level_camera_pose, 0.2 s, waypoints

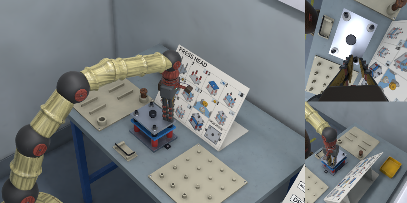R 56 1342 1474, 0 100 0, 41 0 91, 21. Base. Camera 1470, -1 65 76, 100 1 0
R514835618500600500541500591021 B500500500

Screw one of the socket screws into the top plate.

R514836619500600499491501600008
